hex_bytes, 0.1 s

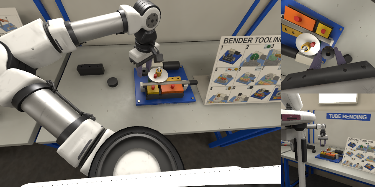R 14 378 371, -1 100 0, -74 -1 -67, 39. Base. Head -4 56. Camera 514, 0 83 56, 100 0 0

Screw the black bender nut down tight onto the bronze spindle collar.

8817087917F7804621C3D800800800800800
